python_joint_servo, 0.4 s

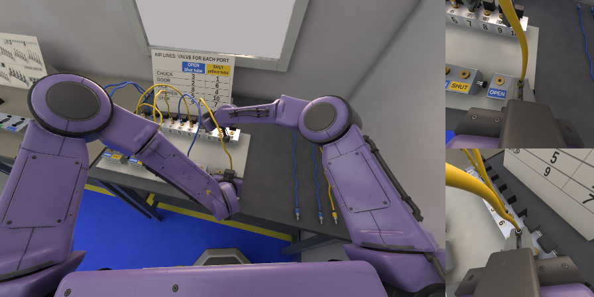R joints 106 -1 39 65 -25 -12 -18, 673 74 934, 48 54 -70, 75 -66 1, 11. L joints 117 0 52 126 -114 -79 153, 411 -41 932, 71 -17 -69, -24 -97 0, 11. Torso joints 779. Base. Camera 121 -2 1486, 60 -2 -80, -3 -100 0
right.servo_j([1.844, -0.021, 0.675, 1.127, -0.444, -0.206, -0.322])
right.gripper.move(0.011)
left.servo_j([2.044, 0.005, 0.909, 2.192, -1.998, -1.374, 2.668])
left.gripper.move(0.011)
torso.move(0.779)
base.move(0.000, 0.000, 0.000)

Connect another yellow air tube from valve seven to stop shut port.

right.servo_j([1.812, -0.026, 0.682, 1.094, -0.441, -0.233, -0.328])
right.gripper.move(0.000)
left.servo_j([2.024, -0.001, 0.900, 2.172, -2.005, -1.348, 2.650])
left.gripper.move(0.000)
torso.move(0.777)
base.move(0.000, 0.000, 0.001)
